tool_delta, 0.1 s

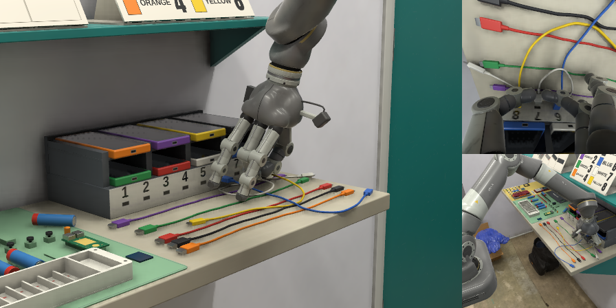R 49 330 1302, -22 97 7, -56 -7 -82, 8, tips 0 -17 159, 30 95 176, 0 14 161, -30 95 176. Camera 352, 0 22 98, 100 1 0

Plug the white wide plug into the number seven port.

R500500500500500500492t500507495i500498501m500489494r500500500
